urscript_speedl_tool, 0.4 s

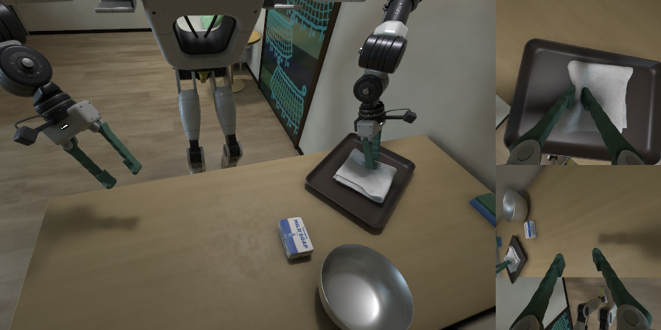R -262 431 354, 53 80 -26, -84 50 -20, 60. L 433 527 518, 32 90 -29, -67 0 -75, 9. Camera 1429, 5 73 68, 100 -7 0

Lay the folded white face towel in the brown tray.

speedl(in_tool([0.000, 0.000, 0.000, 0.00, 0.00, 0.00]), a=5) # right
rq_move(133) # right
speedl(in_tool([-0.004, -0.009, 0.010, 0.00, 0.00, 0.00]), a=5) # left
rq_move(245) # left
